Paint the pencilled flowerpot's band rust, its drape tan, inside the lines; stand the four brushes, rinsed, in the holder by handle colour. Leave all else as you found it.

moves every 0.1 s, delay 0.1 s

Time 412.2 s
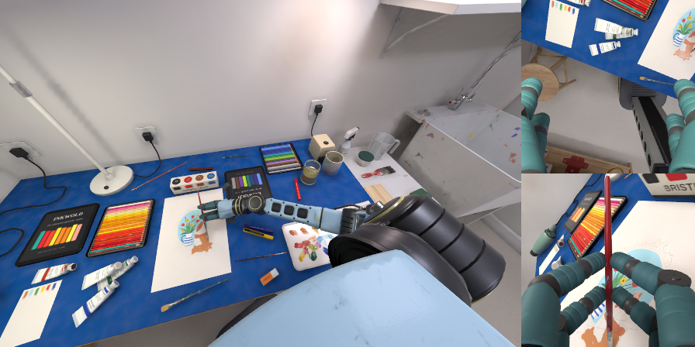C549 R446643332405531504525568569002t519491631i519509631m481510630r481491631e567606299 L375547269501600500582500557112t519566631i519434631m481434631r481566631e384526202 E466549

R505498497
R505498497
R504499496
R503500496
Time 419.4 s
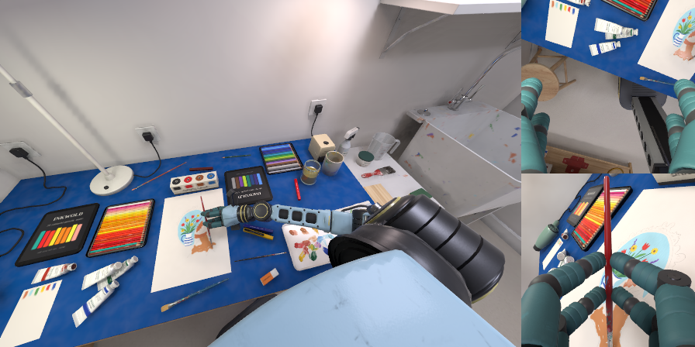C549 R451643325405531504526568569002t519491631i519509631m481510630r481491630e573604298 L375547269501600500582500557112t519566631i519434631m481434631r481566631e384526202 E466549

hold
hold
R502499499t500505497r500506498
R502500498
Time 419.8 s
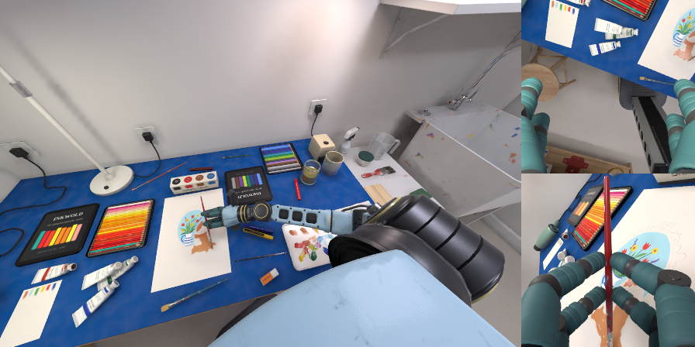C549 R451643325405531504525568569002t519491631i519509631m481510630r481491630e573604298 L375547270501600500582500557112t519566631i519434631m481434631r481566631e384526202 E466549

R503500497
R504500496
hold
hold
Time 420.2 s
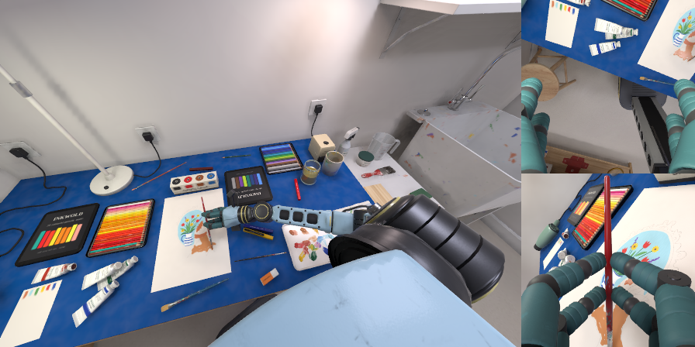C549 R452643324405531504525568569002t519491631i519509631m481510630r481491631e574603297 L375547270501600500582500557112t519566631i519434631m481434631r481566631e384526202 E466549

hold
hold
R501499500
R501498501
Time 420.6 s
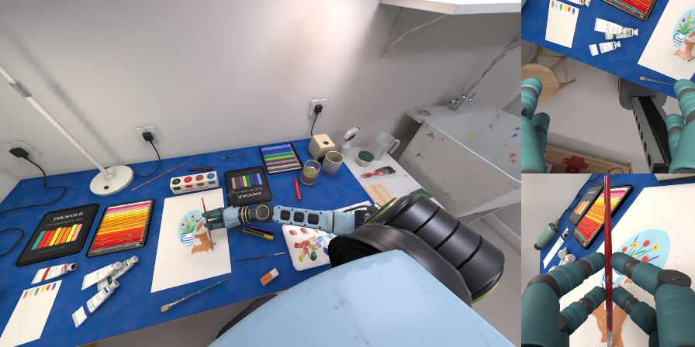C549 R452643324405531504525568569002t519491631i519509631m481510630r481491631e574603297 L375547270501600500582500557112t519566631i519434631m481434631r481566631e384526202 E466549

hold
hold
hold
hold
